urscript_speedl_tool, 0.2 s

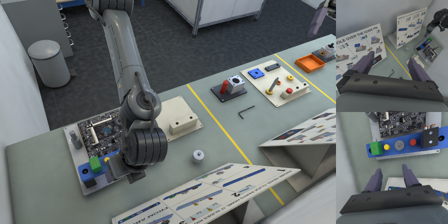R -87 577 241, -34 93 12, 83 23 51, 56. L 472 324 534, -33 66 -67, -94 -15 32, 94. Base. Camera 1563, 5 79 62, 100 -7 0

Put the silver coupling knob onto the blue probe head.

speedl(in_tool([-0.123, 0.188, -0.037, 0.08, -0.45, 0.03]), a=5) # right
rq_move(104) # right
speedl(in_tool([0.000, 0.000, 0.000, 0.00, 0.00, 0.00]), a=5) # left
rq_move(0) # left
set_base([0.000, 0.000, 0.00])
